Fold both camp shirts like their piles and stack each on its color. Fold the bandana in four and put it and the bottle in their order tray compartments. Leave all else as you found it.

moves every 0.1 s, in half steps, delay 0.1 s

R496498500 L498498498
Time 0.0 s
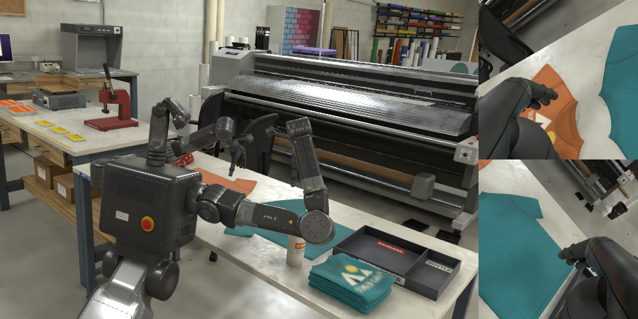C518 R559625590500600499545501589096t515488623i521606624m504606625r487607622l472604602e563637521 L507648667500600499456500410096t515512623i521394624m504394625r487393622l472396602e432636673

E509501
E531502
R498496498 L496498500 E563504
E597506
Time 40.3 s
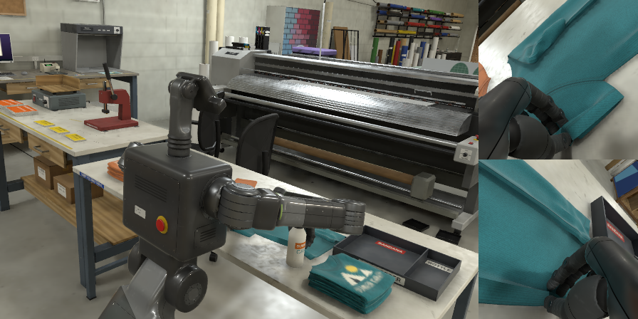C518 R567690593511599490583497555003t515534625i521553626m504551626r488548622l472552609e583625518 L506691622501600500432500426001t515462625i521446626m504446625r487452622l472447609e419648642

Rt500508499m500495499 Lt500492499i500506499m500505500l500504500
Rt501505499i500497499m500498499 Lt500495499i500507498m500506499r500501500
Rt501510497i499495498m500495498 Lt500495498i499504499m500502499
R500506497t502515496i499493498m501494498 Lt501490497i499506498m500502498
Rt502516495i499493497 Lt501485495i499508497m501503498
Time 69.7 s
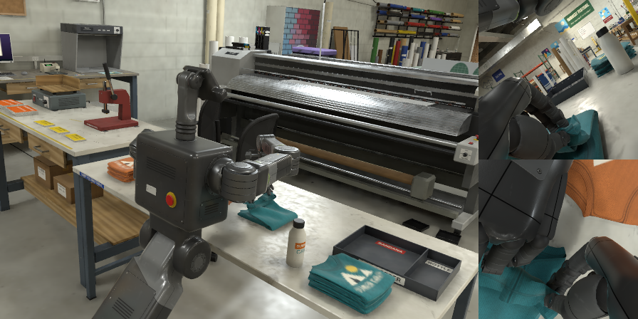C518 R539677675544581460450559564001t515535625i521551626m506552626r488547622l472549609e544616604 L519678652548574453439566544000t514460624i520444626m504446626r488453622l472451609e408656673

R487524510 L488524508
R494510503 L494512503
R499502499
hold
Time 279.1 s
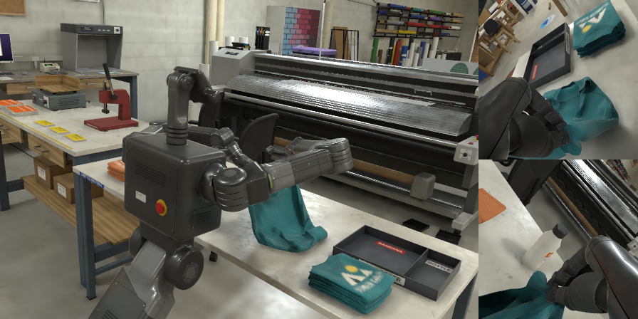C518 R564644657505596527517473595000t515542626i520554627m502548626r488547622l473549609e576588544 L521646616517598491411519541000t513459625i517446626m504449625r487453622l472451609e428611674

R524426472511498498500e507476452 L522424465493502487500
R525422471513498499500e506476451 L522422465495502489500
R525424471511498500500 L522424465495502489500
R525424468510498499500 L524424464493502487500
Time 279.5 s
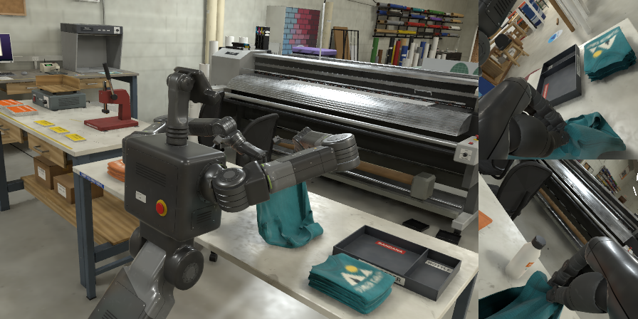C518 R569630652505594535515465592000t515542626i520554627m502548626r488547622l473549609e577583534 L526632609524596487413527541000t513459625i517446626m504449625r487453622l472451609e434606673

R526428470511498498500 L527424464493504487500
R528430468511498498500 L528426463493502487500
R531430468511498498500e502488455 L530428461493502487500
R531430468510498499500e501488458 L530430461493502487500
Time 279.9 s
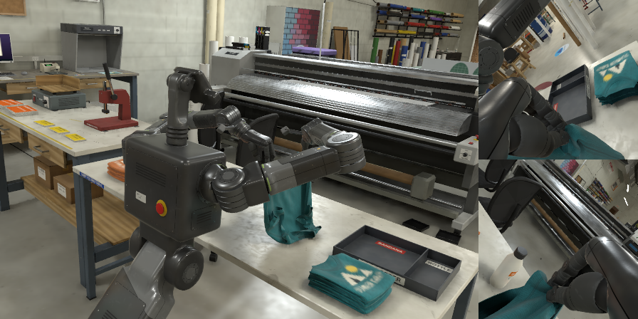C518 R575616646506591541514458590000t515542626i520554627m502548626r488547622l473549609e578581525 L532618602532593483416536541000t513459625i517446626m504449625r487453622l472451609e441601671

R532430467511498498500e501492458 L532430461493500487500
R532434464511500498500 L535430462493500487500
R534436463511500498500 L537432460495500489500
R537430463510500499500 L535432459495500489500
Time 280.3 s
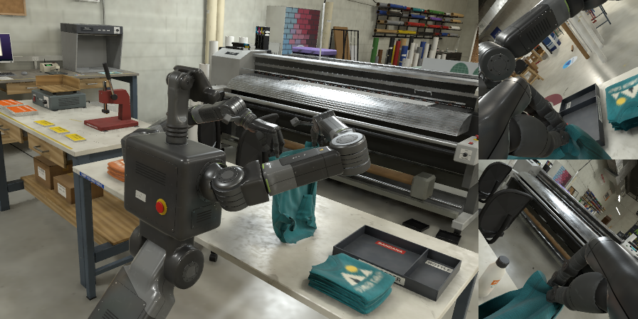C518 R581603640507587548513452587000t515542626i520554627m502548626r488547622l473549609e579580517 L539604594539590479420544540000t513459625i517446626m504449625r487453622l472451609e450595668

R540432460510500499500 L535432459493500487500
R542434458510500499500 L537434457493500487500
R543438455511500498500 L537436457493500487500e542468469
R545436455511500498500 L538434456493500487500e542466466
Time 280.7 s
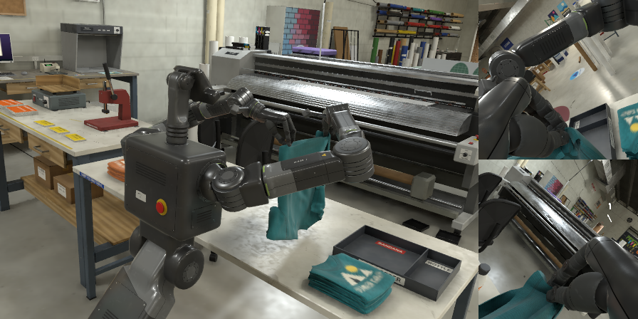C518 R590591633507584554512446583000t515542626i520554627m502548626r488547622l473549609e579582510 L548592586545586475423552538000t513459625i517446626m504449625r487453622l472451609e459590662

R544436453511500498500 L538434456493500487500e541468465
R545436455510500499500 L540436455493500487500
R544440456510500499500 L540440457495498489500
R541446459510500499500 L537446460495498489500
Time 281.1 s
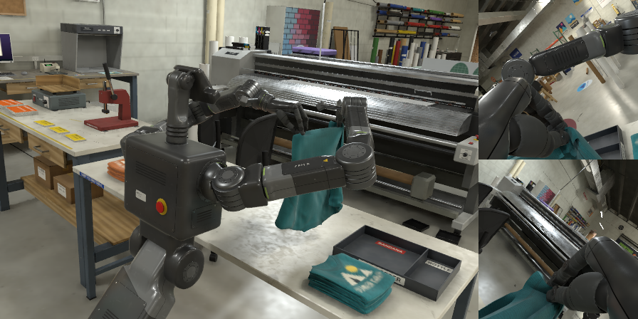C518 R599579624508580560512440579000t515542626i520554627m502548626r488547622l473549609e579584504 L556580578552581472428559536000t513459625i517446626m504449625r487453622l472451609e467584655

R532456467509500497500 L528456468496500490500
R523468475 L518468478496500493500
R510482488 L506482489
hold
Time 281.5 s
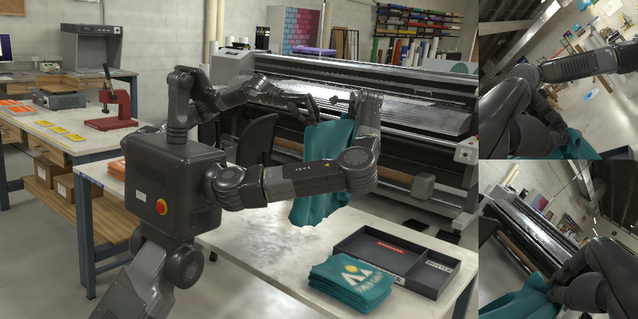C518 R606571618509577563511436576000t515542626i520554627m502548626r488547622l473549609e579585503 L562572572556577470430563534000t513459625i517446626m504449625r487453622l472451609e471581650

L497498500500500497500
hold
L496498498
hold
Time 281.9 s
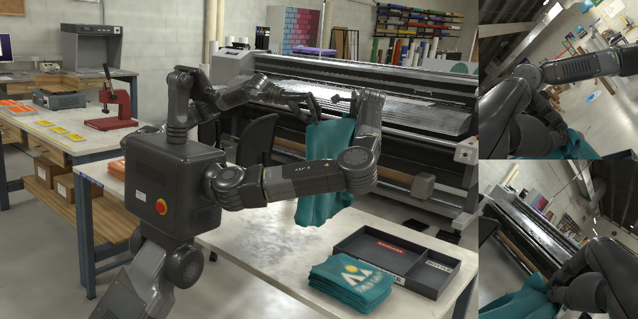C518 R606571618509577563511436576000t515542626i520554627m502548626r488547622l473549609e579585503 L563572572557577470431564534000t513459625i517446626m504449625r487453622l472451609e471581650

hold
hold
L493496501
hold
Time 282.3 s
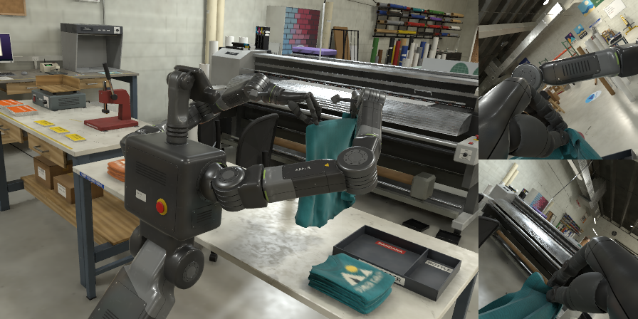C518 R606571618509577563511436576000t515542626i520554627m502548626r488547622l473549609e579585503 L562572572557577470431564534000t513459625i517446626m504449625r487453622l472451609e471581650

L493496501
hold
hold
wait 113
R493498493500496500500 L492500491500502500500
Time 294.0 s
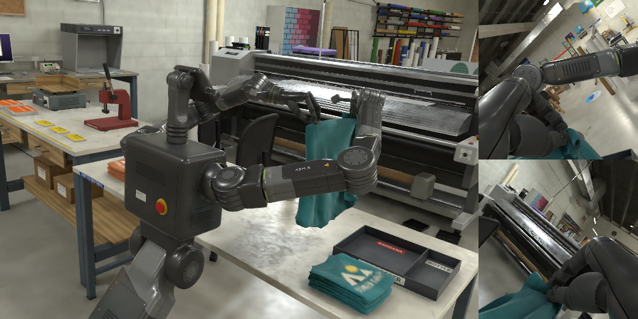C518 R606571618509577563511436576000t515542626i520555627m502548626r488547622l473549609e579585503 L562572572557577470431564534000t513459625i517446626m504449625r487453622l472451609e471581651

R489498485497492500500 L488502481501502501500
R484504474493484498500 L484508468501504504500
R480508467487478498500 L481512463501506504500
R480516464487474498500 L480518461501508504500
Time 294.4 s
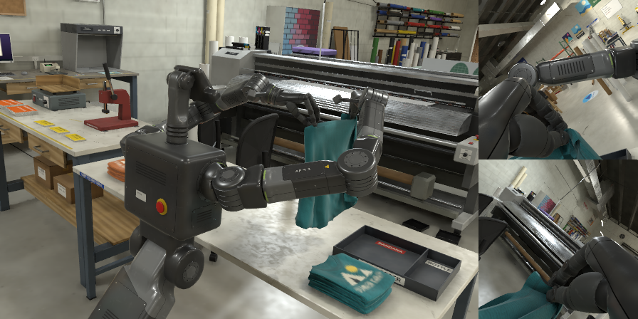C518 R604572613504579561504439579000t515542626i520555627m502548626r488547622l473549609e579587501 L560573567554578470431562536000t513459625i517446626m504449625r487453622l472451609e472581649

R481520468486472500500e501506499 L479522465504508504500e505496490
R482526475486470500500 L480528472504508504500
R482528481484470498500 L482532478503508506500
R488530490486470497500 L486532485503506506500
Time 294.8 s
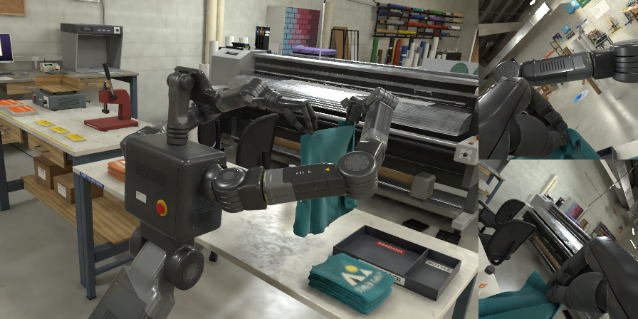C518 R600577608494585553488447584000t515542626i520555627m502548626r488547622l473549609e580588502 L557579561550580469431559541000t513459625i517446626m504449625r487453622l472451609e473581648

R492536497487472498500 L489536491503506506500
R491544505487472498500 L490544501504504507500
R490552515490474498500 L488552511505502509500
R485556525492476497500 L485554519505500509500
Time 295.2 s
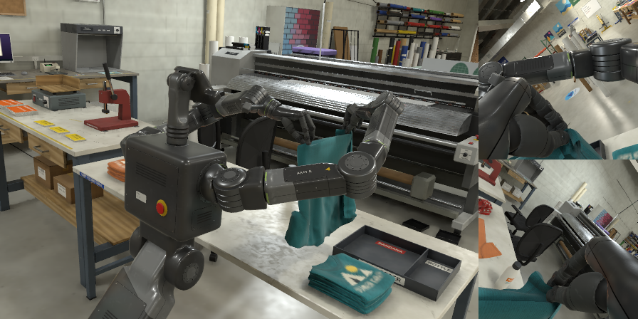C518 R599586608486589544472454584000t515542626i520555627m502548626r488547622l473549609e581590508 L555587561546584469429555544000t513459625i517446626m504449625r487453622l472451609e474585649

R483554532493480496500e505512534 L484552524505500509500
R482548536494486497500e503506530 L485544531505500509500e484516521
R483542538496492498500 L486542538505500509500e479512522
R484536542496496498500 L484536545505500506500e474514527
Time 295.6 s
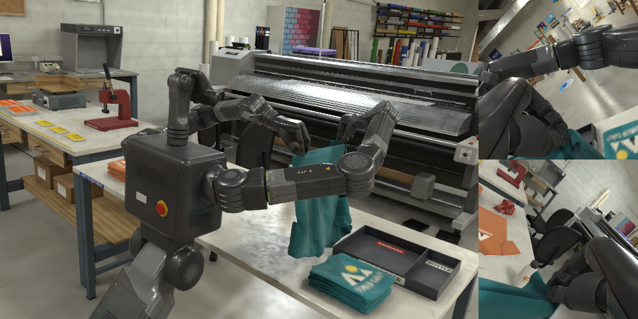C518 R596596615483590539463457582000t515542626i520555627m502548626r488547622l473549609e582592514 L553597567541587472426549546000t513459625i517446626m504449625r487453622l472451609e471588654

R486540546496498498500 L483540549504502507500
R483534552497496497500 L483536552504502507500
R483538552497496497500 L484538550504500507500
R481534550497496497500 L481536547505500506500
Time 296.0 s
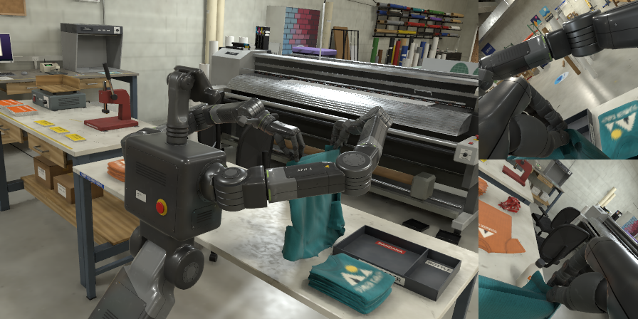C518 R593604624483592536460460583000t515542626i520555627m502548626r488547622l473549609e582594521 L550605577537589475424545548000t513459625i517446626m504449625r487453622l472451609e465593659

R483534546497498497500 L480536543505500506500
R480534546497500497500 L480536543505500509500
R481536547 L482536545505500509500
R479538550497500497500 L481534547507500510500
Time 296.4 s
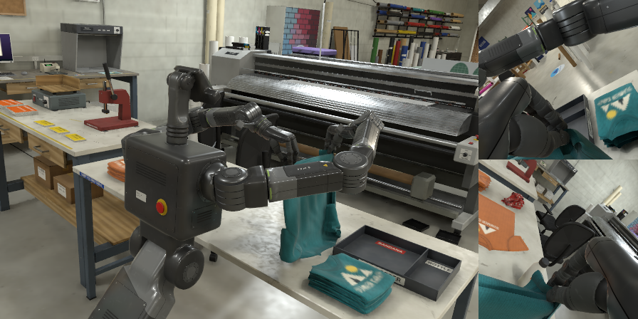C518 R590611633484593535459462583000t515542626i520555627m502548626r488547622l473549609e582596529 L547612585533592478422539549000t513459625i517446626m504449625r487453622l472451609e460597663

R479538550497500497500 L479536547507500510500
R474536549 L477536546505500509500
R473536544497500497500e493502537 L475538543505500509500
R470536539 L472538537505500509500
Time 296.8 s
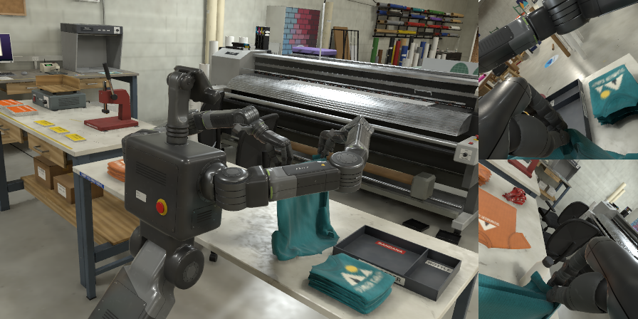C518 R586619642485593533459464584000t515542626i520555627m502548626r488547622l473549609e581598536 L543620595527594481420533551000t513459625i517446626m504449625r487453622l472451609e454601667

R468536536497500497500 L468538533505500509500
R465538533 L465538530505500509500
R465538533497500500500 L464540529505500509500e467508514
R464538531 L462542530505500509500
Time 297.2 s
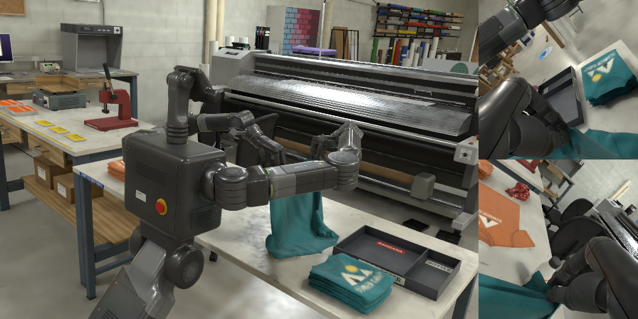C518 R581626649486594531458466584000t515542626i520555627m502548626r488547622l473549609e580600540 L537628601522596485419526552000t513459625i517446626m504449625r487453622l472451609e447604670

R462538530499500499500e494510522 L462540527505500509500
R461536528 L461536526505500509500
R459538527497500497500 L461536526505500509500
R459542527 L459540527505500509500
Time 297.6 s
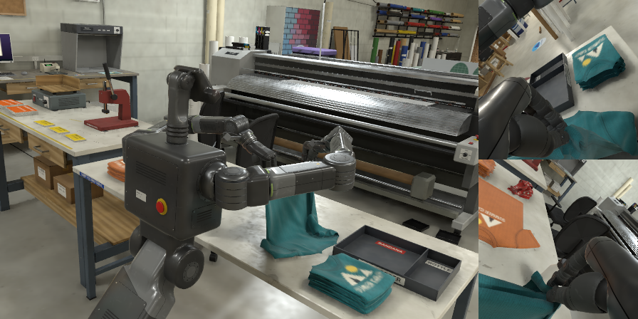C518 R573634654487595530458467585000t515542626i520555627m502548626r488547622l473549609e578602544 L530636606516598488417520552000t513459625i517446626m504449625r487453622l472451609e440605672

R461538528 L461540528505500509500
R461538528499500499500 L461538528505500509500
R461536528 L461538528505500509500
R459538527499500499500 L459540527505500509500
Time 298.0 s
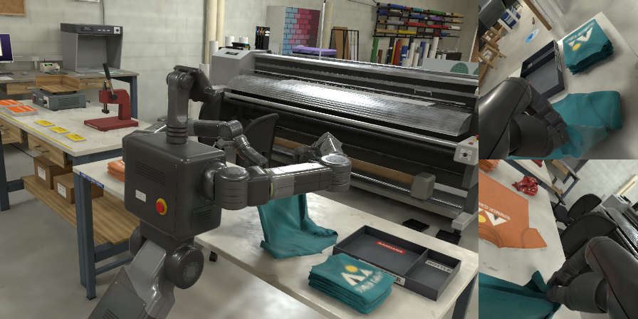C518 R566642660487595528458469585000t515542626i520555627m502548626r488547622l473549609e577605549 L522644612511599491416514553000t513459625i517446626m504449625r487453622l472451609e433608673

R459538527e488508531 L458540525505500509500
R461536528499500499500 L460538524505500509500
R461534531 L459534527505500509500
R461534531 L462534527507500510500
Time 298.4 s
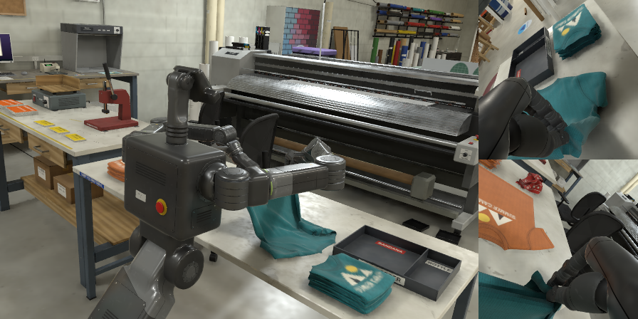C518 R559650665488595527458470586000t515542626i520555627m502548626r488547622l473549609e574607555 L515651618506600495416508553000t513459625i517446626m504449625r487453622l472451609e426611674

R462536530 L462534527507500510500
R461536528 L462536527507502510500
R462536530 L461536528507500510500
R459534530 L462536530507500510500
